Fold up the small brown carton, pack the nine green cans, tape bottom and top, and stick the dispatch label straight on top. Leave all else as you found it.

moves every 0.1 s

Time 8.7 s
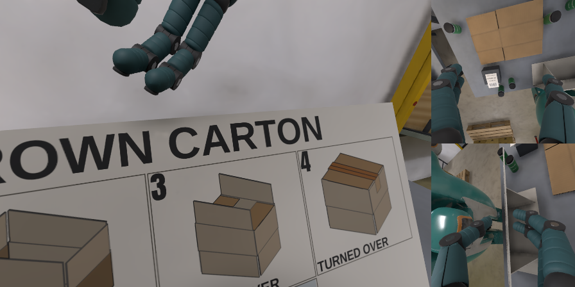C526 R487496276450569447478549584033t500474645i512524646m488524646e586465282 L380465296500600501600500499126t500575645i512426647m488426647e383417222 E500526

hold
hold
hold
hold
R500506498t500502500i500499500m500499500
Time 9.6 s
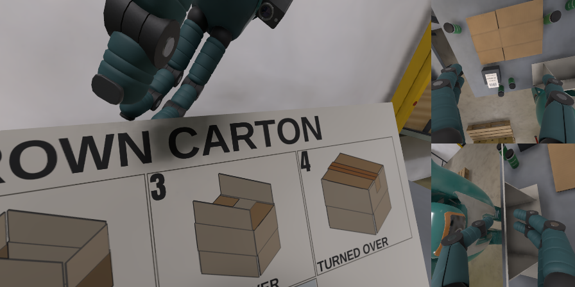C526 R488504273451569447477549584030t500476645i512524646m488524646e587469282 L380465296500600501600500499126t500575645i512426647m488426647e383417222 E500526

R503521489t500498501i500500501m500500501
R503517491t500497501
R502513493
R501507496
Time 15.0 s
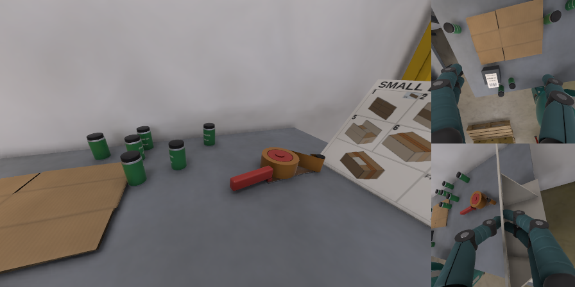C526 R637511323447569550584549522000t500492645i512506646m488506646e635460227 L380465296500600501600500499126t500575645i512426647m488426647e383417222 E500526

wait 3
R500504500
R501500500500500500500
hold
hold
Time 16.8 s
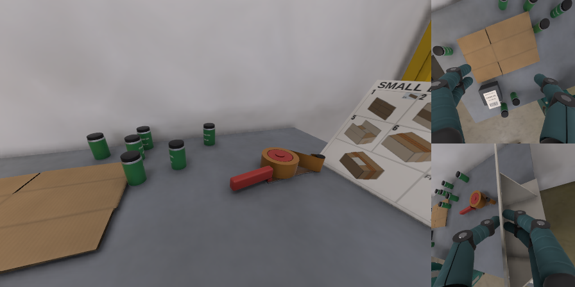C526 R637512323447569550585549522002t500489646i512507647m488508647e635460228 L381478298509598519599494484103t500561646i512441647m488441647e366435213 E500526

R504492501t500487499i500514500m500513500 L509537508514516492500t500495500i500511500m500511500e469587500
R507485503t500480499i500517500m500517500 L513540512515519492500t500494500i500511500m500511500e481582501
R511478504t500486500 L525533518512523492500t500492500i500510500m500510500
R513476504t500495500 L536523524507524494500t500492500i500504500m500504500
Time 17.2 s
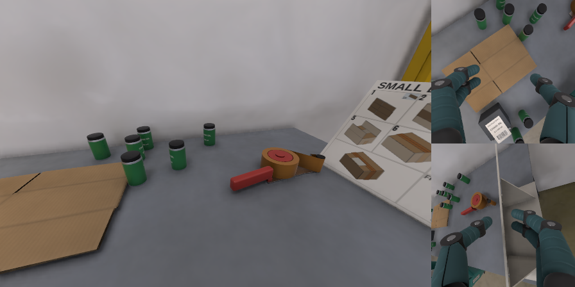C526 R640506324447569550585549522034t500471645i512523647m488523647e634460230 L389495304530589534587488453080t500553646i512456647m488456647e357466215 E500526

R512478503 L534510523502518498500t500491500i500503500m500503500
R509483503 L528503519498512501500t500498500i500501500m500501500
R507485502 L526500517496510502500t500497499i500507499m500507499
R506487502 L528499518495509503500i500501500m500501500
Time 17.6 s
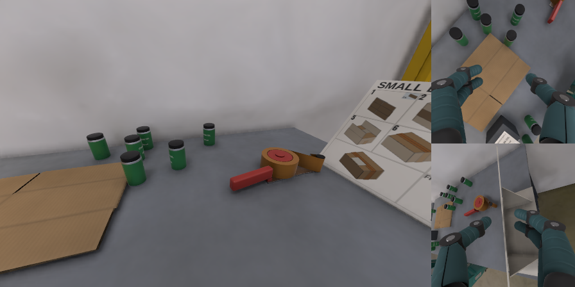C526 R644498325447569550585549522037t500472645i512526647m488526647e633460234 L402497312537589525575488435070t500547646i512459647m488459647e360471230 E500526

R503492501 L534500522493510506500t500496500
R501498501 L540501526491511509500t500496500i500501500m500501500
L546506529489511512500t500497500i500499500m500499500
L550512531488511516500t500499500
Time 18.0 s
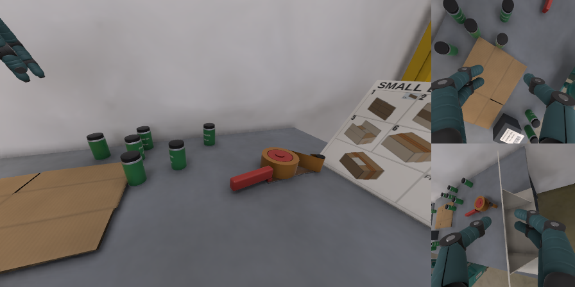C526 R645496325447569550585549522037t500472645i512526647m488526647e632460235 L419499323528596507565487425065t500542645i512460647m488460647e374474257 E500526

L549521529488512520500e559485560
L544529526488512523500e560476548
L535539521489510525500e561478539
L527548516491510526500e563486531
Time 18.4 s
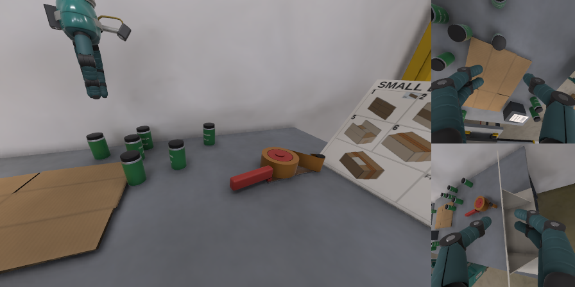C526 R645496325447569550585549522037t500472645i512526647m488526647e632459235 L437511334494599486555491417066t500542646i512459647m488459647e402466279 E500526

L517549511494509524500e556495522
L509541506496507519500e542505513
L503529502498504512500e525510507
hold
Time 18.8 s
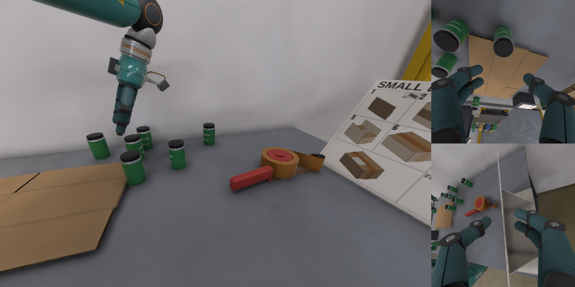C526 R645496325447569550585549522037t500472645i512526647m488526647e632459235 L442528337466592480548499412066t500542646i512459647m488459647e421467286 E500526

L500502500
L500501499500500500500
hold
hold
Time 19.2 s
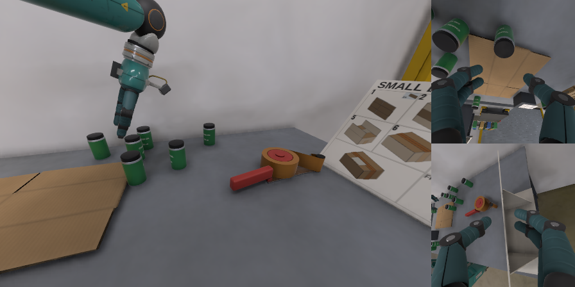C526 R645496325447569550585549522037t500472645i512526647m488526647e632459235 L442529337464591481547500412066t500542646i512459647m488459647e422467286 E500526

L500507500
L501516500
L503524500
L504528500
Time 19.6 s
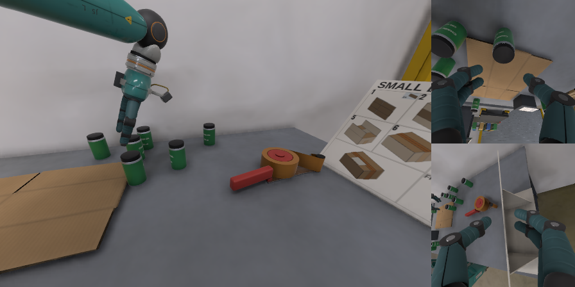C526 R645496325447569550585549522037t500472645i512526647m488526647e632459235 L442534337464591480547500412066t500542646i512459647m488459647e423471287 E500526

L502531500
L501530500
L500525500
L500518500
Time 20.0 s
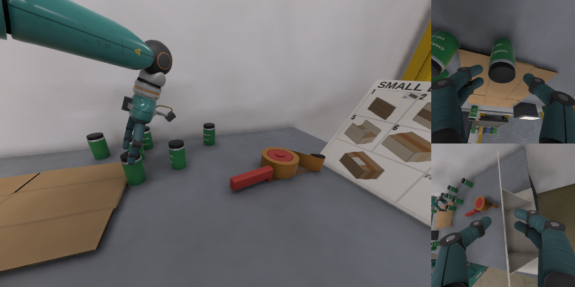C526 R645496325447569550585549522037t500472645i512526647m488526647e632459235 L443548337464591480547500412066t500542646i512459647m488459647e425478287 E500526

L500510500
hold
L500500500
hold
Lt500496500i500504500m500504500
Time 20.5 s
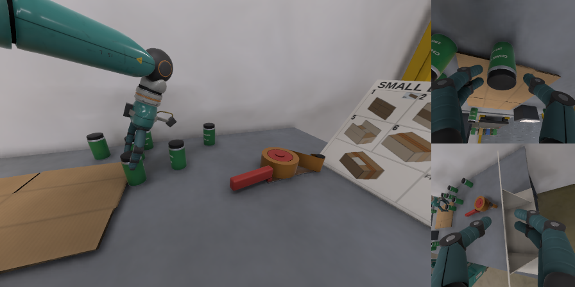C526 R645496325447569550585549522037t500472645i512526647m488526647e632459235 L443551337464591481547500412066t500542646i512459647m488459647e426479287 E500526

Lt500488500i500512500m500512500
Lt500488500i500512500m500512500
Lt500496500i500503500m500503500
Lt500495499i500504499m500504499
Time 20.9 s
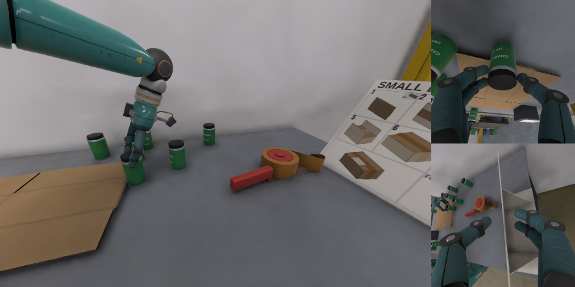C526 R645496325447569550585549522037t500472645i512526647m488526647e632459235 L443551337464591481547500412046t500532645i512469647m488469647e426479287 E500526

Lt500490497i500508498m500508498
Lt500482495i500515497m500515497
Lt500483495i500514497
L500497500t500483495i500514497m500513497
L500486500i500513497
